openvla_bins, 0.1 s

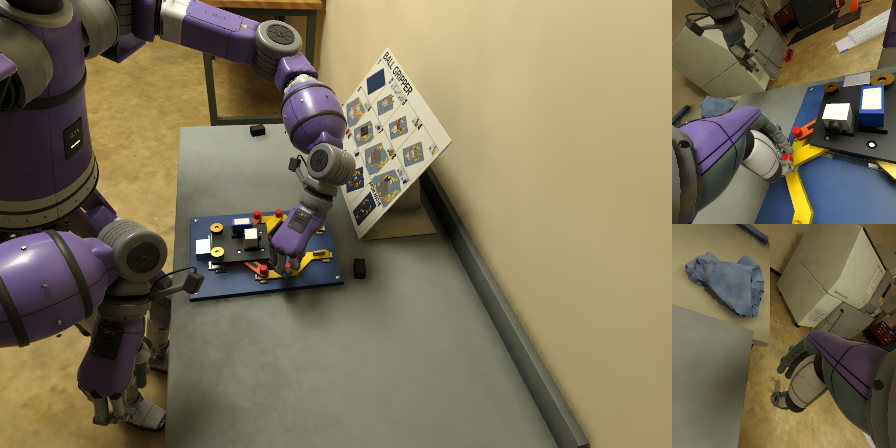R -290 244 635, -10 71 70, -20 67 -71, 28, tips 15 25 124, 24 68 125, 6 69 125, -10 40 66. L -95 82 892, -9 71 70, 54 -55 64, 6, tips 15 -36 124, 24 -57 125, 6 -56 125, -10 -43 56. Base. Camera 1575, 10 -71 -70

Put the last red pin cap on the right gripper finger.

128 128 128 128 128 128 75 128 128 128 128 128 128 128 128 128 128 128 128 128 127 127 128 128 128 0 128 128 128 128 128 128 128 128 128 128 128 128 128 128 128
